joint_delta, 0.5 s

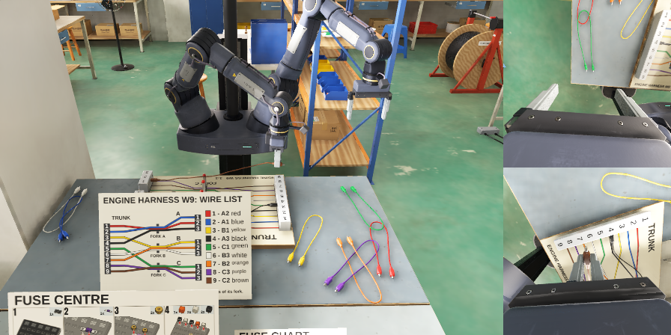R joints -41 60 14 82 -29 59 -9, 377 171 176, 0 -1 -100, 98 -21 0, 12. L joints 27 2 -7 94 -17 72 -31, 329 478 335, 0 0 -100, 0 -100 0, 110. Torso joints 589. Base. Camera 1552 61 878, -85 1 -52, 2 100 0

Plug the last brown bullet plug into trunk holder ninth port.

R496601472475475418518489 B500500500
